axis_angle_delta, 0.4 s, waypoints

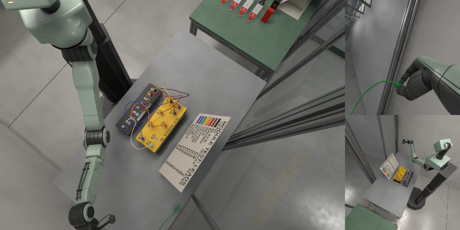R 904 -253 345, 57 15 -80, 77 -43 47, 0, tips 20 42 149, 22 69 150, 8 54 76, -14 51 67. Base. Camera 659 122 1289, -19 11 -98, 46 89 0

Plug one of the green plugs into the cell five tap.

position: -9.1 -3.4 -0.8; rotation: 0.33 0.60 -0.73 11.2; gripper: 0.0; thumb: 0.3 1.8 -0.6; index: 0.2 -1.7 -0.7; middle: 0.0 -0.1 0.1; ring: 0.0 -0.1 0.1
base: 0.0 0.0 0.0
